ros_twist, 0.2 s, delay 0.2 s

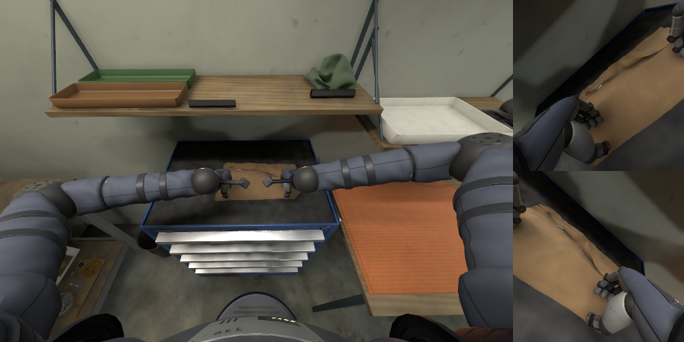R 515 -112 977, 1 0 -100, 100 6 1, 34, tips 15 22 124, 21 71 125, 4 71 125, -12 72 122, -28 73 109. L 511 114 978, 1 0 -100, -100 5 -2, 33, tips 15 -23 125, 21 -71 125, 4 -71 126, -13 -72 122, -27 -74 109. Base. Head 0 49. Camera 128 0 1526, 66 0 -75, 0 -100 0

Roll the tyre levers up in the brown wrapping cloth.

right_twist: {linear: {x: 0.001, y: 0.002, z: -0.019}, angular: {x: 0.00, y: 0.00, z: 0.00}}
right_gripper: {position: 0.034}
right_thumb: {thumb_x: 0.000, thumb_y: 0.000, thumb_z: 0.000}
right_index: {index_x: 0.000, index_y: 0.000, index_z: 0.000}
right_middle: {middle_x: 0.000, middle_y: 0.000, middle_z: 0.000}
right_ring: {ring_x: 0.000, ring_y: 0.000, ring_z: 0.000}
right_little: {little_x: 0.000, little_y: 0.000, little_z: 0.000}
left_twist: {linear: {x: 0.001, y: 0.000, z: -0.018}, angular: {x: 0.00, y: 0.00, z: 0.00}}
left_gripper: {position: 0.033}
left_thumb: {thumb_x: 0.000, thumb_y: 0.000, thumb_z: 0.000}
left_index: {index_x: 0.000, index_y: 0.000, index_z: 0.000}
left_middle: {middle_x: 0.000, middle_y: 0.000, middle_z: 0.000}
left_ring: {ring_x: 0.000, ring_y: 0.000, ring_z: 0.000}
left_little: {little_x: 0.000, little_y: 0.000, little_z: 0.000}
cmd_vel: {linear: {x: 0.000, y: 0.000}, angular: {z: 0.00}}
head: {pan: 0.00, tilt: 0.00}
